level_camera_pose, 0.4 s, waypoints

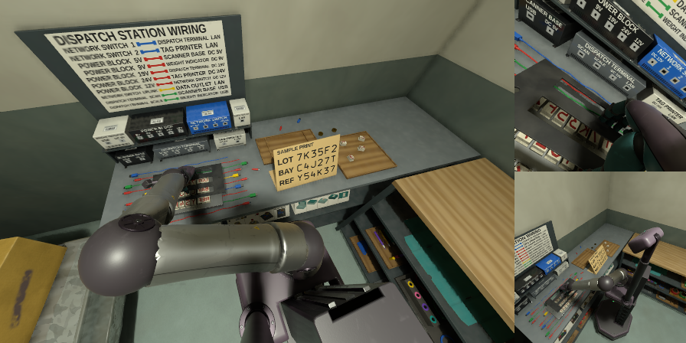R -321 685 403, -4 100 0, -23 -1 97, 72, tips 15 6 125, 21 92 126, 4 93 125, -12 93 121, -27 88 110. Base. Camera 772, 0 82 57, 100 0 0
R420671351496600500477499597072t500500500i500500500m500500500r500500500l500500500 B500500500

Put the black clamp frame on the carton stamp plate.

R414677345496600500477499597057t501527497i500484500m500491500r500497500l499503499
